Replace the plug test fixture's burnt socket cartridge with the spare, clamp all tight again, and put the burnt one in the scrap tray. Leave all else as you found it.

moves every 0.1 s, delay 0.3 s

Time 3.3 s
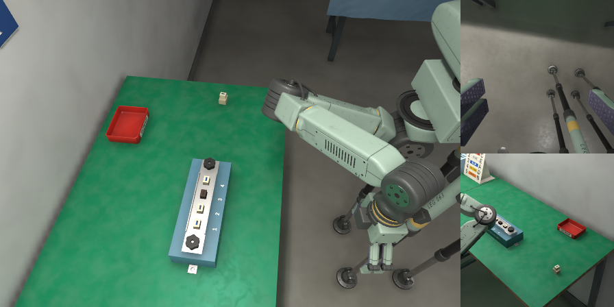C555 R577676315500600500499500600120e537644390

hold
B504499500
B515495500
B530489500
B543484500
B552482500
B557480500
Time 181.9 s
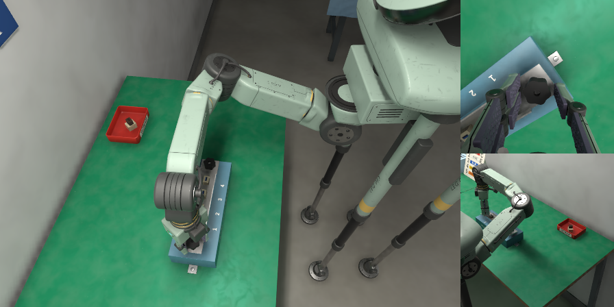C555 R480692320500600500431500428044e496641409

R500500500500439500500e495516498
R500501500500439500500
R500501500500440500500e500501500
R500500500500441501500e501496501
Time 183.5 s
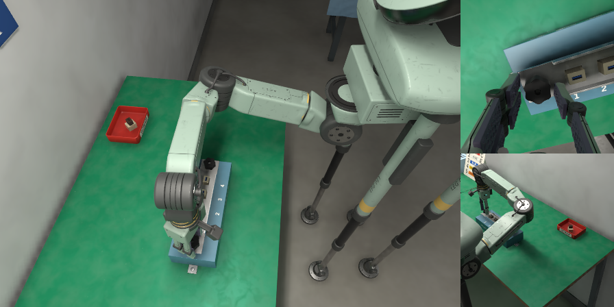C555 R480692320500600500534500594044e493650408

R499501500500439500500e501497500
R499499501500445501460
R500500500500462500460
R500501500500483500460
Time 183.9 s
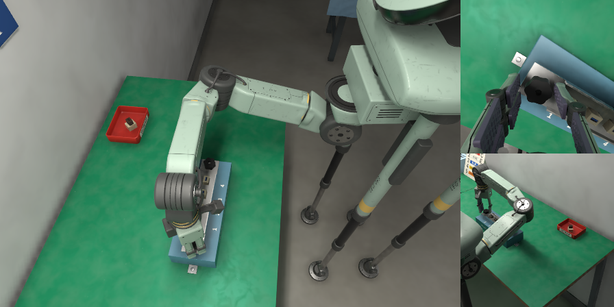C555 R480692320500600500452500588044e493649408

R500500499500495500464
hold
hold
hold
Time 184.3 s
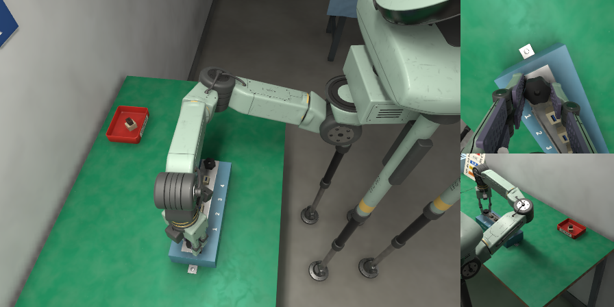C555 R480692321500600500418500557033e493650408

hold
R500500499500525500500
R500500499500550500500
R500500499500561500500
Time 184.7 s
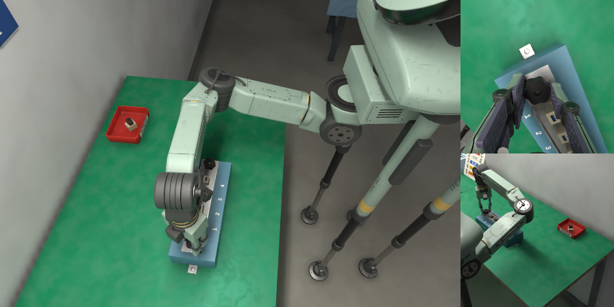C555 R480692320500600500418500557033e493650408

R500500499500563500500
R500501499500563500500
R500501499500562500500
R500500499500561500500
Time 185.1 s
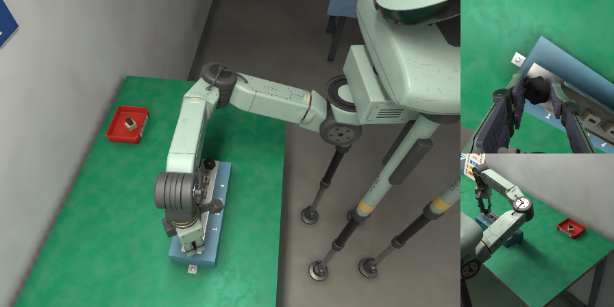C555 R480692321500600500459500591033e494647408

R500500499500563500500
R500500499500562500500e502495500
R500500499500563500500e501497499
R500500499500561500500e499502499
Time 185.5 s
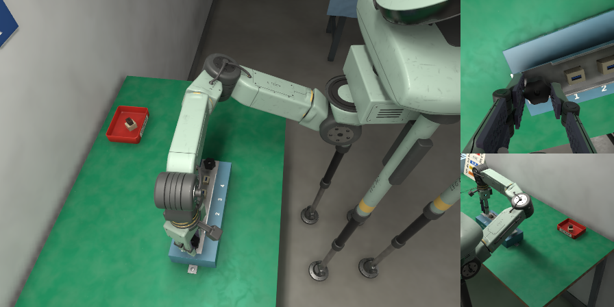C555 R480692321500600500555500584033e496641409

R500500499500562500500e499500499
R500500499500562500500e499500500
R500500499500562500500e500501500
R500500499500561500500e502497500
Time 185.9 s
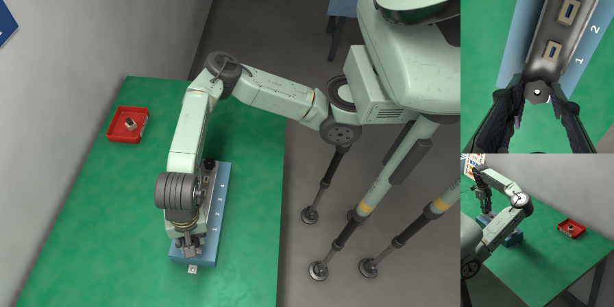C555 R480692321500600500600500510033e497639409

R500500499500562500500e500501500
R500500499500563500500e500499500
R500500499500562500500e499502500
R500500499500563500500e500501500
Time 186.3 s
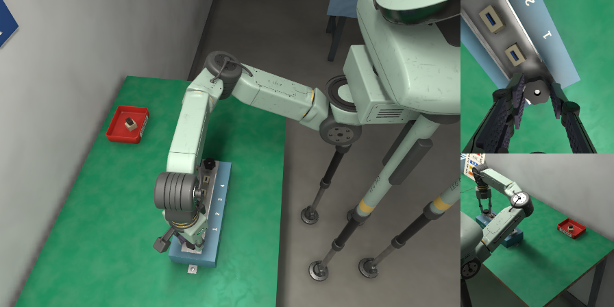C555 R480692321500600500571500429033e497639409

R500500499500561500500e501499500
R500500499500559500500e499503500
R500500499500555500500
R500500499500549500500
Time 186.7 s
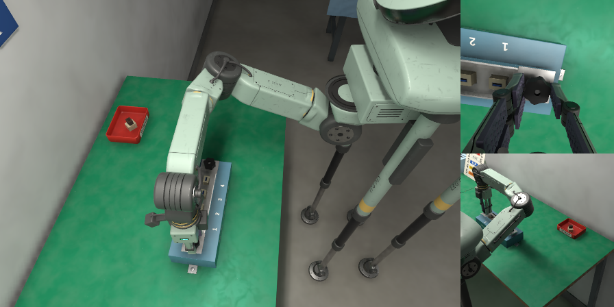C555 R480692321500600500490500400033e496639409

R500500499500543500500e503493500
R500500499500535500500e498504500
R500500500500527500500e497508501
R500500500500517500500e498505500
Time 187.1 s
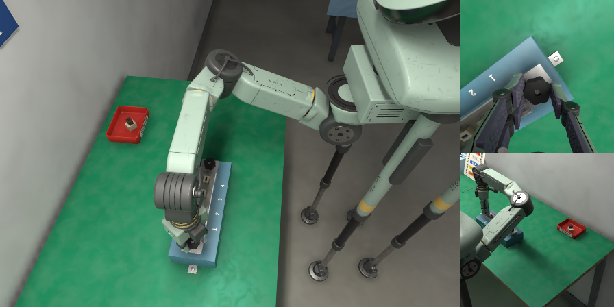C555 R480692320500600500426500433033e497638409

hold
hold
hold
R501500499500501500517
